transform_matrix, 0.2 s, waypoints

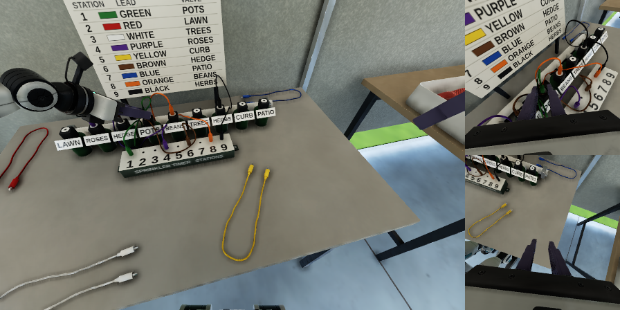R 426 -367 268, 31 15 -94, 43 -90 0, 32. L 624 282 126, 64 -34 -69, -47 -88 0, 23. Base. Head 0 50. Camera 147 0 491, 64 0 -76, 0 -100 0
right matrix: 0.848 0.431 0.309 0.426 0.404 -0.902 0.150 -0.367 0.344 -0.002 -0.939 0.268; gripper: 0.032
left matrix: 0.609 -0.467 0.640 0.624 -0.326 -0.884 -0.336 0.282 0.723 -0.004 -0.691 0.126; gripper: 0.023
base: 0.000 0.000 0.000
head: 0.002 0.870

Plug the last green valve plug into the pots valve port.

left matrix: 0.614 -0.464 0.639 0.619 -0.323 -0.886 -0.333 0.284 0.720 -0.002 -0.694 0.134
head: 0.005 0.868
